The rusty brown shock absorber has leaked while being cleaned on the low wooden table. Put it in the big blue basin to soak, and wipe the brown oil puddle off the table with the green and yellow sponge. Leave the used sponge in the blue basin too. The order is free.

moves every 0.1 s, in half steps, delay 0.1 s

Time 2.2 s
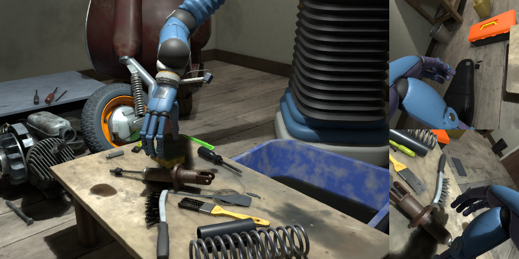C522 R479605490500600501466501406104t515482642i523601643m506601642r490602637e486545636 L620527450499600501510499600116t515527639i523389642m506389642r489388637e696543544

R497522486
R500506496
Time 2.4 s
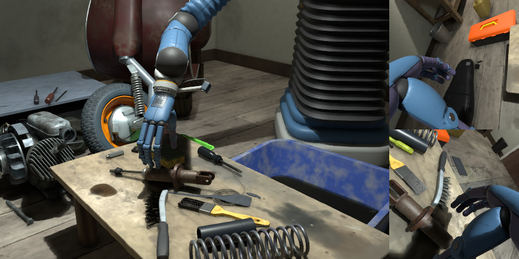C522 R478609487500600500465500406104t515482642i523601643m506601642r490602637e489547632 L620527450499600501510499600116t515527639i523389642m506389642r489388637e696543544

hold
R502498502
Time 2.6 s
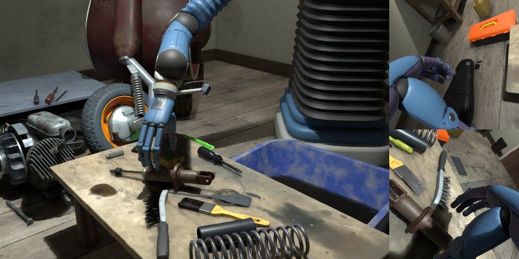C522 R478609487500600500465500406104t515482642i523601643m506601642r490602637e489547631 L620527450499600501510499600116t515527639i523389642m506389642r489388637e696543544

Ri500501500
R502508498t500503500i500497500m500496500r500496500
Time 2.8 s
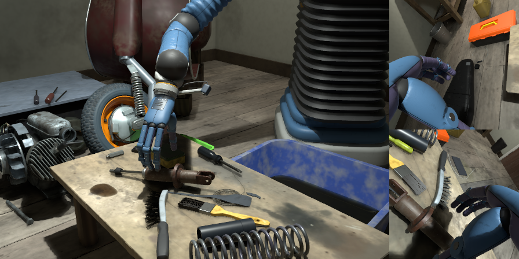C522 R478609487500600500465500406104t515482642i523601643m506601642r490602637e489548632 L620527450499600501510499600116t515527639i523389642m506389642r489388637e696543544

R502526496498500500500t500506500i500494500m500493500r500493500
R502546496t500507502i500490500m500490500r500490500
